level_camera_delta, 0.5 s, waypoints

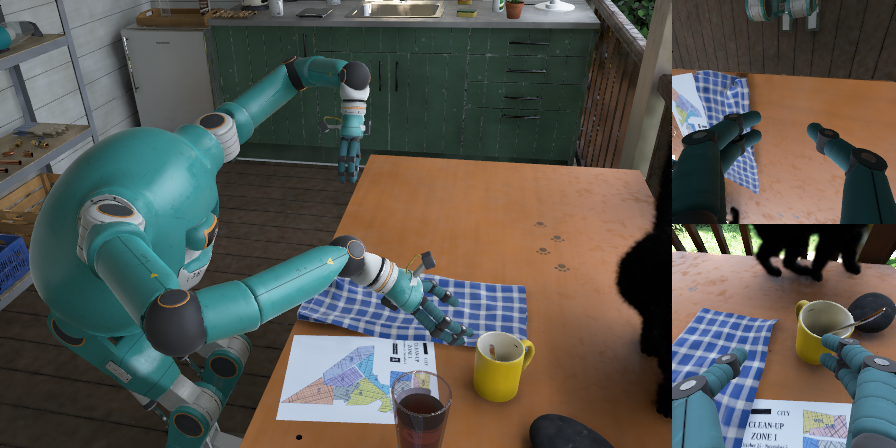R 187 674 813, 82 57 -2, -1 -3 -100, 81, tips 0 -50 146, 12 48 147, -12 48 147. L 11 612 1283, -8 94 -34, 23 35 91, 50, tips 0 34 146, 12 -33 147, -12 -33 147. Camera 783, -2 50 86, 100 4 0

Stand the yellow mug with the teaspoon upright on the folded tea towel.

R507510461504499490514t500494500i500507500m500507500 L500501500500500500501t500500500i500500500m500500500
